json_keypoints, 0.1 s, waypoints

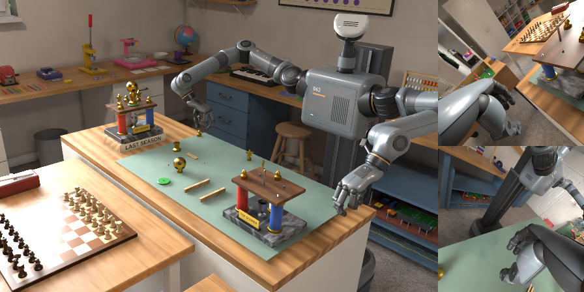R 351 -517 112, -1 3 -100, -45 89 3, 40, tips 17 19 124, 26 75 125, 6 75 124, -13 40 66. L 576 370 182, 0 0 -100, -97 26 0, 35, tips 17 -21 123, 26 -72 124, 6 -72 124, -13 -40 66. Base. Camera 1521 832 799, -63 -66 -40, -73 68 2
{"right": {"points": [351.5, -521.0, 232.3, 364.1, -543.9, 111.4, 337.4, -490.3, 113.3], "thumb": [16.7, 18.7, 123.7], "index": [26.1, 75.0, 124.8], "middle": [5.6, 75.3, 124.5], "ring": [-13.1, 40.3, 66.2]}, "left": {"points": [575.7, 370.6, 302.0, 549.4, 377.4, 182.0, 602.3, 363.2, 182.1], "thumb": [17.3, -21.0, 123.1], "index": [25.8, -72.2, 124.2], "middle": [5.6, -72.3, 124.3], "ring": [-13.1, -40.3, 66.3]}, "base": [0.0, 0.0, 0.000]}

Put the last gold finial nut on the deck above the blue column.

{"right": {"points": [339.0, -553.7, 226.7, 352.3, -576.5, 105.8, 321.8, -524.7, 107.7], "thumb": [16.8, 18.4, 123.7], "index": [25.8, 75.1, 124.7], "ring": [-13.4, 40.2, 65.9]}, "left": {"points": [576.0, 371.4, 301.1, 549.8, 378.2, 181.1, 602.5, 364.0, 181.2], "thumb": [17.5, -21.3, 123.1], "index": [26.1, -72.4, 124.9], "middle": [5.6, -73.0, 124.3], "ring": [-13.3, -40.5, 65.4]}, "base": [0.0, 0.0, 0.001]}
